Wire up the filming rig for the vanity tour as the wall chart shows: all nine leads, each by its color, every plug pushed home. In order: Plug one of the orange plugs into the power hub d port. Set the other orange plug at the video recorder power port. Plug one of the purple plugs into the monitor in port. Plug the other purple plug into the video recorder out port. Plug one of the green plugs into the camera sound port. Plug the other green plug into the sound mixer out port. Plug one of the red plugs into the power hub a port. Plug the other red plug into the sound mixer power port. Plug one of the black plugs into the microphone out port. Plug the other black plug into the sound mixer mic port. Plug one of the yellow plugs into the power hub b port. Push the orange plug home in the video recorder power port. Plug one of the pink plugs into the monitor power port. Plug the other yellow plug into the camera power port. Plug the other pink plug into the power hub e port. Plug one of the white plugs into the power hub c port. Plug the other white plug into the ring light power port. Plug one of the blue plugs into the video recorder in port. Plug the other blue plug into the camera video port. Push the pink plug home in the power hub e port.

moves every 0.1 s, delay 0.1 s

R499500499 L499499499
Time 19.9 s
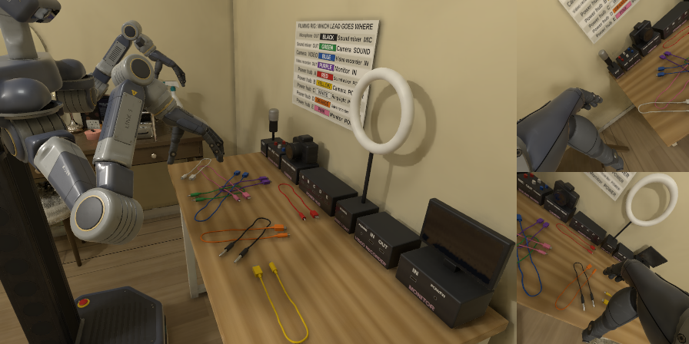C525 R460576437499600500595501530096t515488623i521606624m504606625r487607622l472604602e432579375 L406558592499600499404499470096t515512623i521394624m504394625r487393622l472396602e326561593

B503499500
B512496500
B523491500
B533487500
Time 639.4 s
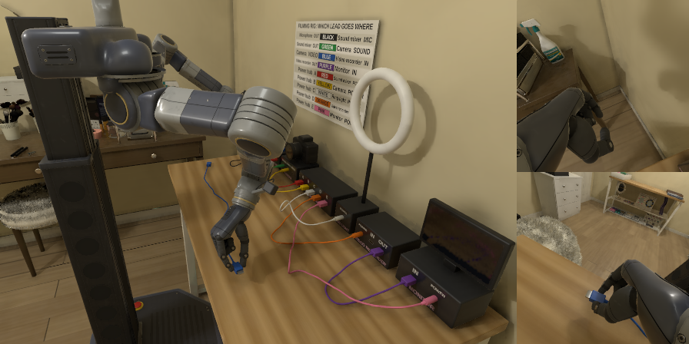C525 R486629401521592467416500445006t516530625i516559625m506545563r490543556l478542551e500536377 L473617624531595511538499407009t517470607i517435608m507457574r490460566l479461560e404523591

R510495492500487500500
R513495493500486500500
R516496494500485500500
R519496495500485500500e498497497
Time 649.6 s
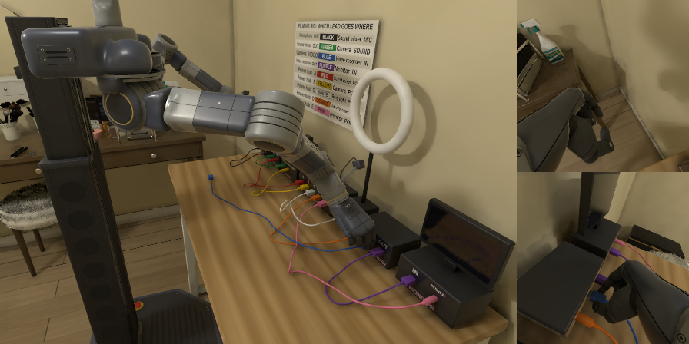C525 R569631423532594515541500409005t515531625i516558625m506545563r490543556l478542551e506539389 L473617624531595511538499407009t517470607i517435608m507457574r490460566l479461560e404523591

R503500502500502499500
R503500502501502499500
R504500502501502500500
R504500503500502500500t507532487
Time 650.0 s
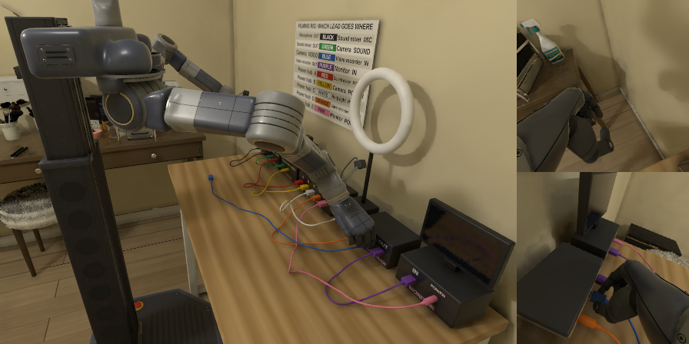C525 R570631423532594514538501408005t514531625i516559625m506545563r490543556l478542551e507540390 L473617624531595511538499407009t517470607i517435608m507457574r490460566l479461560e404523591

R504500503
R505499504
R506499504501501499500
R506499504
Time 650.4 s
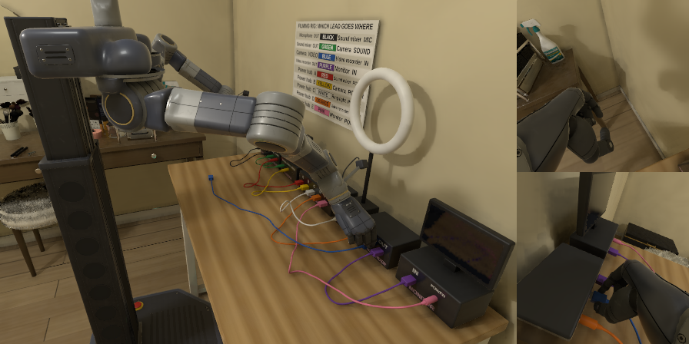C525 R570631424533594513536500407005t512532624i516559625m506545563r490543556l478542551e507541391 L473617624531595511538499407009t517470607i517435608m507457574r490460566l479461560e404523591

R506499504
R506499504500500499500t511531487
R506500504
R506500504
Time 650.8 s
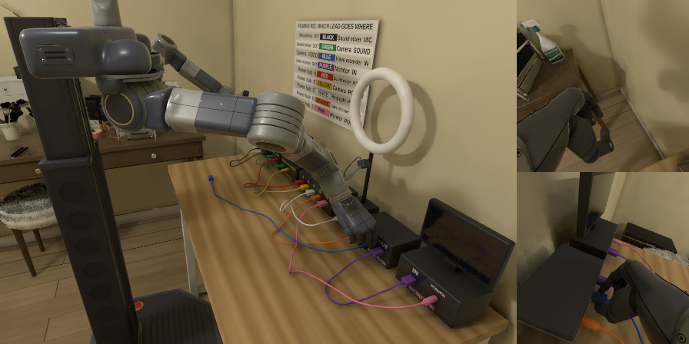C525 R571631424533594512535500406005t512532624i516559625m506545563r490543556l478542551e507541392 L473617624531595511538499407009t517470607i517435608m507457574r490460566l479461560e404523591

R506499504501500499500
hold
hold
R505500503t512531487i506470485
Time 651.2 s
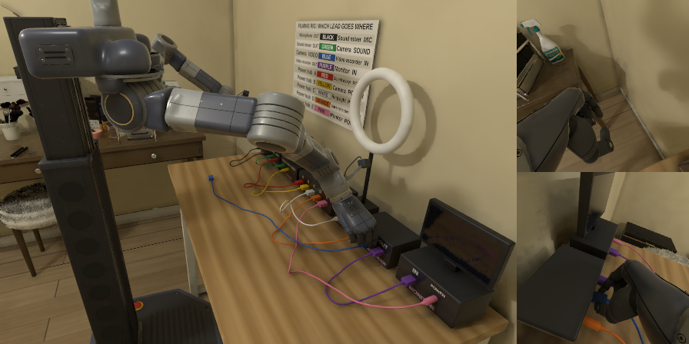C525 R571630424533594512535500406005t512532624i516559625m506545563r490543556l478542551e507541392 L473617624531595511538499407009t517470607i517435608m507457574r490460566l479461560e404523591

hold
R505500503500500499500
R505500503500501499500
R505500503501502499500
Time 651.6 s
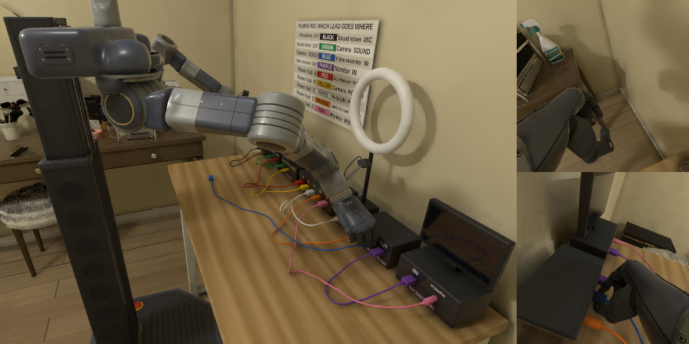C525 R571630424533594512534500406005t514532625i516559625m506545563r490543556l478542551e508541393 L473617624531595511538499407009t517470607i517435608m507457574r490460566l479461560e404523591

R505500503501503499500
hold
R506500503501501499500
R506500503501501499500
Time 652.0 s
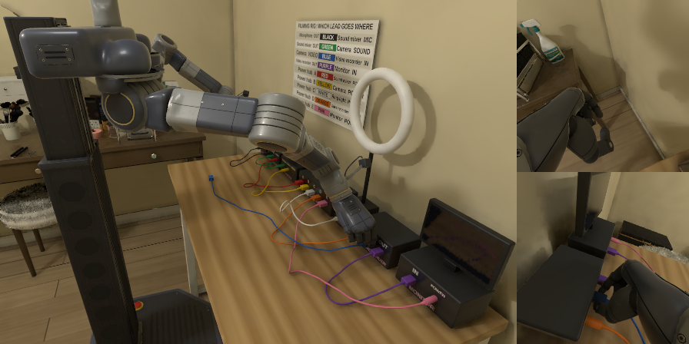C525 R571630425533594511530500405005t514532625i516559625m506545563r490543556l478542551e508542394 L473617624531595511538499407009t517470607i517435608m507457574r490460566l479461560e404523591

R506500503500501499500t505532486
hold
hold
hold
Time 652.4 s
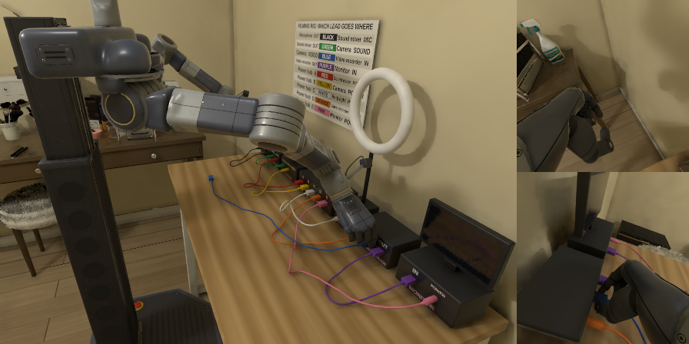C525 R571630425533594510529500404005t512532624i516559625m507545563r490543556l478542551e508542394 L473617624531595511538499407009t517470607i517435608m507457574r490460566l479461560e404523591

R503500501501498499500
R501501500501496499500
R499501499501495499500
R498501499500495500500
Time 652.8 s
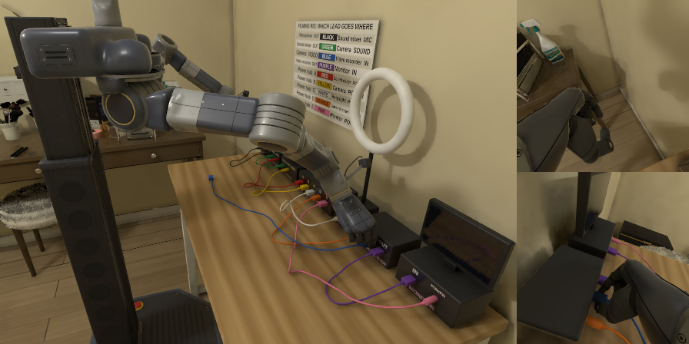C525 R571630425533593512533501406005t513532624i516559625m507545563r490543556l478542551e508541392 L473617624531595511538499407009t517470607i517435608m507457574r490460566l479461560e404523591

R497500498500496500500
R496500498500496500500
R496500498500497500500t504529488i505473487
R496500497t504531487i506471486
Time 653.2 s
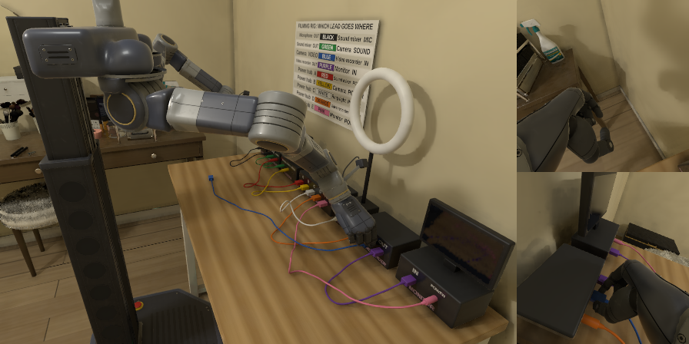C525 R570630424533593514538500407005t516532625i516559625m507545563r490543556l478542551e507540391 L473617625530595511538499407009t517470607i517435608m507457574r490460566l479461560e404523591

Rt503532486i506470485
hold
hold
R498500499
R499500499500500500500
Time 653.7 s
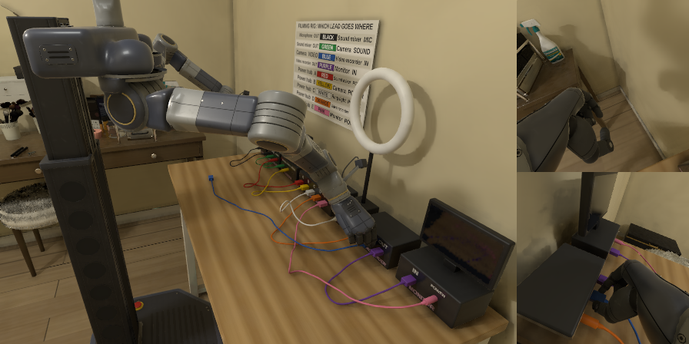C525 R570631424533593514538500408005t516532625i516559625m507545563r490543556l478542551e507540390 L473617625530595511538499407009t517470607i517435608m507457574r490460566l479461560e404523591

R499500499
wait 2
Rt501517495i503484494
Rt500499500i500499500
Rt500498500i500501500
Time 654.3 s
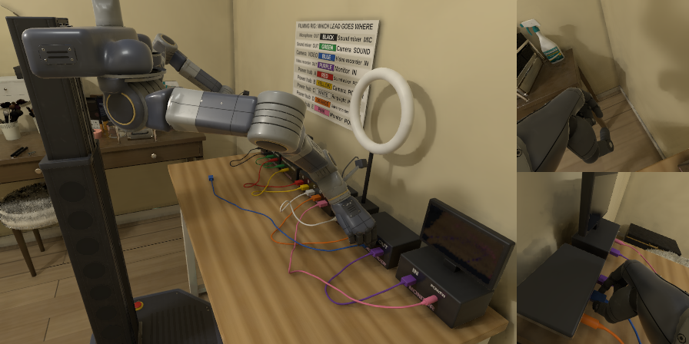C525 R570631424533593514538500408006t516531625i516559625m506545563r490543556l478542551e507540390 L473617624531595511538499407009t517470607i517435608m507457574r490460566l479461560e404523591

Rt500498500i499503500
Rt500497500i500504500
Rt499496500i499505500m500500502r500499502l500499501
Rt499497500m500501504r501497503l501498505
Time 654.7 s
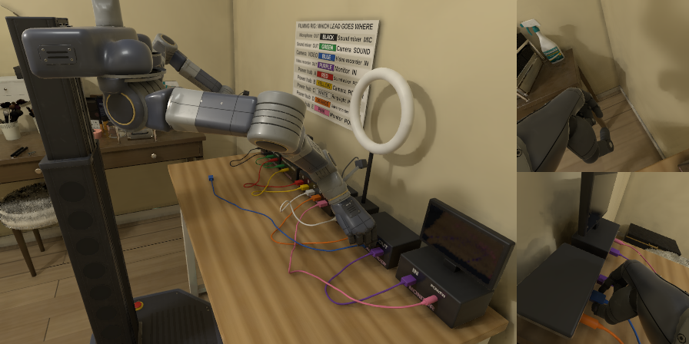C525 R570631424533593514538500408011t516528625i516563626m506545563r490543556l478542551e507540390 L473617624531595511538499407009t517470607i517435608m507457574r490460566l479461560e404523591

Rt499499500m500499504r500499505l500499503
Rt500501500i500502500m500499507r500499503l501499506
Ri500502500r500500502l500499504
Rm500501504r500501504
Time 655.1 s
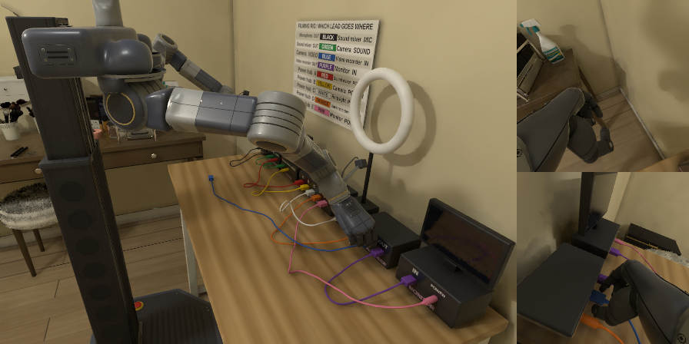C525 R570631424533593514538500408013t515526625i515566625m507544569r490541561l479540556e507540390 L473617624531595511538499407009t517470607i517435608m507457574r490460566l479461560e404523591

Ri500502500m500500502r500501503l500500502
Rm500500502r500500502
Rr500500502l501500501
Rm500500502r500499501
Ri499502500r500499501
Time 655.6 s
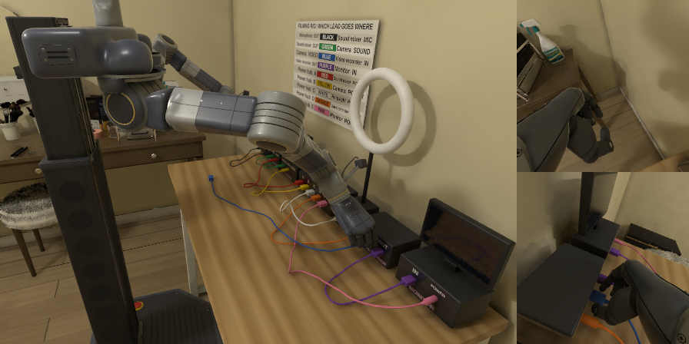C525 R570631424533593514538500408013t515527625i515566625m507544574r490541565l479539559e507540390 L473617624531595511538499407009t517470607i517435608m507457574r490460566l479461560e404523591

Rr500499501
R500498499
R499494498
R498488498
R495483497i500500501
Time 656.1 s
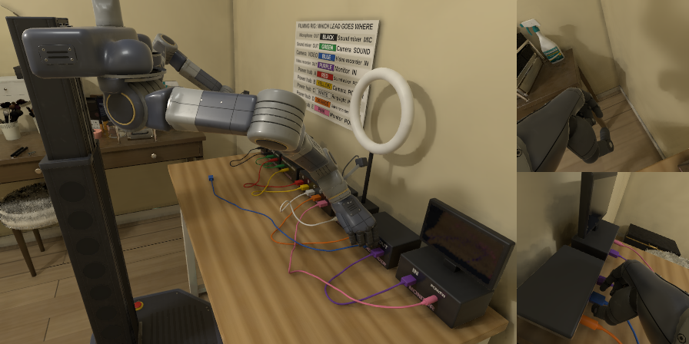C525 R570628424533593514538500408014t515527625i515568625m507544574r490540566l479539559e506538390 L473617624531595511538499407009t517470607i517435608m507457574r490460566l479461560e404523591

R490482495i500499500
R483485493
R482489493
R486494495
